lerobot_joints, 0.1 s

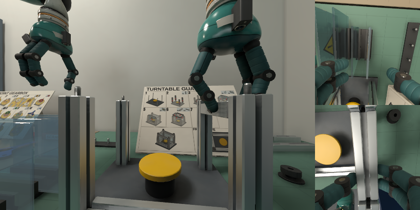R joints 117 59 -64 121 -70 97 1, 375 -87 177, 1 -1 -100, 0 -100 1, 24, tips 0 -21 145, 12 20 147, -12 20 146. L joints 138 90 -95 105 -64 97 43, 448 315 236, 0 0 -100, 100 1 0, 56, tips 0 37 145, 12 -35 146, -12 -36 147. Torso joints 420. Base. Head 6 0. Camera 191 9 175, 100 10 0, 10 -100 0
{"right_j1.pos": 117.3, "right_j2.pos": 58.7, "right_j3.pos": -64.4, "right_j4.pos": 120.6, "right_j5.pos": -69.8, "right_j6.pos": 96.9, "right_j7.pos": 0.5, "right_grip.pos": 19, "right_thumb_x.pos": 0.0, "right_thumb_y.pos": -21.2, "right_thumb_z.pos": 144.6, "right_index_x.pos": 11.5, "right_index_y.pos": 19.6, "right_index_z.pos": 146.6, "right_middle_x.pos": -11.5, "right_middle_y.pos": 19.6, "right_middle_z.pos": 146.0, "left_j1.pos": 138.3, "left_j2.pos": 90.3, "left_j3.pos": -95.5, "left_j4.pos": 104.7, "left_j5.pos": -64.3, "left_j6.pos": 97.4, "left_j7.pos": 42.7, "left_grip.pos": 44, "left_thumb_x.pos": 0.0, "left_thumb_y.pos": 37.2, "left_thumb_z.pos": 145.4, "left_index_x.pos": 11.5, "left_index_y.pos": -35.4, "left_index_z.pos": 146.4, "left_middle_x.pos": -11.5, "left_middle_y.pos": -35.6, "left_middle_z.pos": 146.5, "t1.pos": 420.5, "forward.pos": 0.0, "left.pos": 0.0, "turn_left.pos": 0.0, "pan.pos": 5.6, "tilt.pos": 0.1}

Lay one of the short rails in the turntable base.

{"right_j1.pos": 116.8, "right_j2.pos": 58.7, "right_j3.pos": -64.6, "right_j4.pos": 120.9, "right_j5.pos": -70.4, "right_j6.pos": 96.6, "right_j7.pos": 0.7, "right_grip.pos": 7, "right_thumb_x.pos": 0.0, "right_thumb_y.pos": 4.2, "right_thumb_z.pos": 133.3, "right_index_x.pos": 11.5, "right_index_y.pos": -1.4, "right_index_z.pos": 138.6, "right_middle_x.pos": -11.5, "right_middle_y.pos": 0.7, "right_middle_z.pos": 138.6, "left_j1.pos": 138.3, "left_j2.pos": 90.3, "left_j3.pos": -95.5, "left_j4.pos": 104.7, "left_j5.pos": -64.3, "left_j6.pos": 97.4, "left_j7.pos": 42.7, "left_grip.pos": 44, "left_thumb_x.pos": 0.0, "left_thumb_y.pos": 37.3, "left_thumb_z.pos": 145.4, "left_index_x.pos": 11.5, "left_index_y.pos": -35.1, "left_index_z.pos": 146.4, "left_middle_x.pos": -11.5, "left_middle_y.pos": -35.0, "left_middle_z.pos": 146.6, "t1.pos": 420.5, "forward.pos": 0.1, "left.pos": 0.0, "turn_left.pos": 0.0, "pan.pos": 5.5, "tilt.pos": 0.1}
